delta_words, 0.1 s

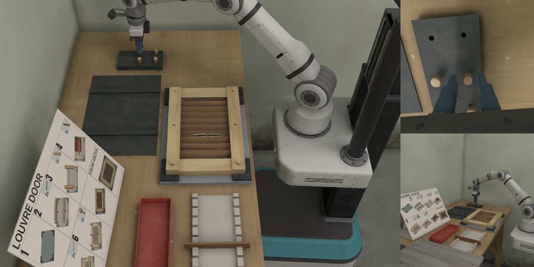R -230 1135 1415, 0 100 0, -1 0 100, 26. Base. Camera 1175, 0 75 66, 100 0 0

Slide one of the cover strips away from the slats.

R up 18 close 26 B500500500
